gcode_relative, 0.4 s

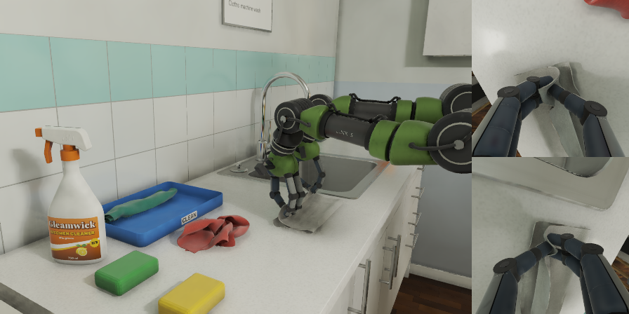R 718 -83 37, -25 -9 -96, -90 -34 26, 0, tips 0 -5 142, 12 4 144, -12 4 144. L 700 118 38, -24 9 -97, 91 -34 -26, 0, tips 0 5 142, 12 -4 145, -12 -3 144. Base. Camera 339 912 381, 53 -82 -24, -84 -55 1

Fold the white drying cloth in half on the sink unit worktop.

T1 G91 G1 X-19.3 Y-1.4 Z26.0 A1.4 B-4.5 C1.0 S0.0
T2 G91 G1 X-17.3 Y-1.0 Z24.0 A-1.5 B-4.3 C-0.4 S0.0
